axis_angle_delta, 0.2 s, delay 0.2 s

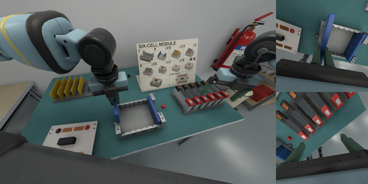R 501 -297 162, -1 0 -100, -12 -99 0, 110. L 390 138 176, -1 1 -100, 40 -91 -1, 11. Base. Head 9 48. Camera 186 12 475, 66 11 -74, 16 -99 0

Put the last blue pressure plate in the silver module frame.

right position: 0.0 0.0 0.0
left position: -1.6 -2.3 -4.7; rotation: -0.82 0.57 0.08 0.4; gripper: 0.0
base: 0.0 0.0 0.0
